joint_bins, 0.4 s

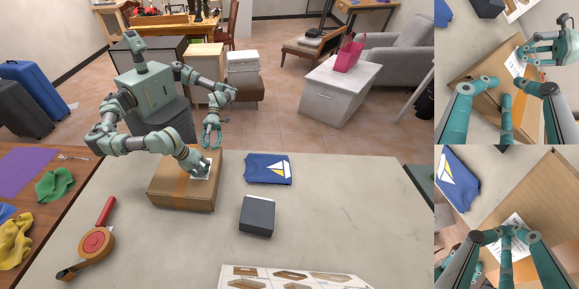R joints 102 40 -91 70 -99 91 -41, 640 -231 921, 23 36 -90, -68 -61 -42, 0, tips 0 -7 146, 5 2 147, -5 2 147. L joints 70 20 -61 103 -135 63 -4, 566 -110 926, 40 -79 -47, 20 -42 88, 29, tips 0 22 147, 20 -12 147, -19 -11 147. Torso joints 205. Base. Camera 1014 -554 1561, -47 53 -71, 79 61 -7

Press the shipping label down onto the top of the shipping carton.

128 128 129 138 126 125 140 73 128 128 128 128 128 128 128 128 128 128 128 128 129 128 128 129 75 128 128 128 128 128 128 128 128 128 128 128 128 128
